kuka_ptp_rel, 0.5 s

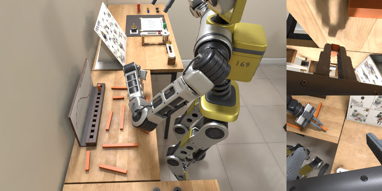R joints 41 64 11 129 -76 110 -172, 335 -279 377, 41 41 -82, 71 -70 1, 110. L joints 39 19 -65 96 -117 56 -30, 389 -90 45, 4 -70 -72, 100 4 2, 13. Torso joints 440. Base. Camera 101 781 769, 21 -69 -69, -96 -29 0

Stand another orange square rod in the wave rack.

L: PTP_REL {A1 11.54, A2 0.42, A3 -2.32, A4 4.24, A5 0.50, A6 14.25, A7 -1.53}
L: GRIP(0.0)
